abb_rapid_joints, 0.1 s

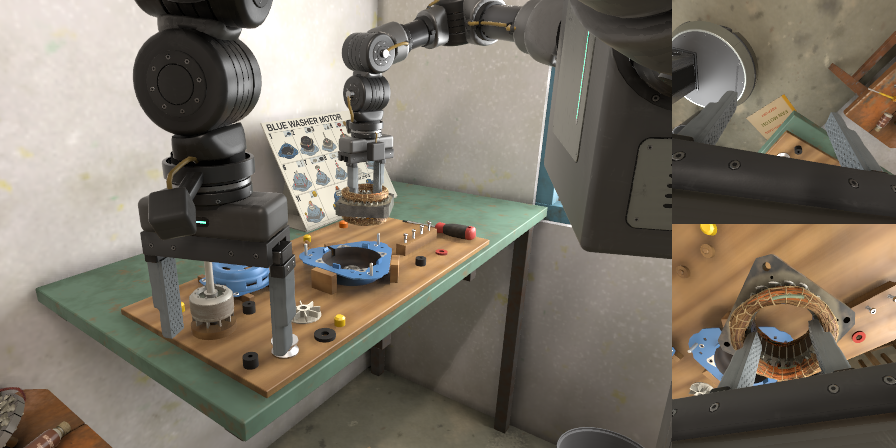R joints 106 57 -119 112 -73 2 4, 457 -411 147, 0 0 -100, -66 -76 0, 52. L joints 116 40 -120 129 -67 8 86, 422 269 204, -1 0 -100, 100 0 -1, 96. Torso joints 767. Base. Camera 218 611 430, 27 -91 -32, -96 -28 -1
T_ROB_R: MoveAbsJ [106.5,57.3,-119.3,112.0,-72.6,2.4,3.8], vmax, fine, tool0;
T_ROB_R: g_MoveTo 52.3;
T_ROB_L: MoveAbsJ [116.0,39.6,-120.3,129.3,-67.5,7.5,85.9], vmax, fine, tool0;
T_ROB_L: g_MoveTo 96.0;
Set_torso [766.6];
Set_base [0.0,0.0,0.0];

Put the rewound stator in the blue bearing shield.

T_ROB_R: MoveAbsJ [106.5,55.1,-118.4,113.6,-72.9,2.7,20.5], vmax, fine, tool0;
T_ROB_R: g_MoveTo 64.7;
T_ROB_L: MoveAbsJ [116.2,39.8,-120.2,129.6,-67.5,7.5,86.0], vmax, fine, tool0;
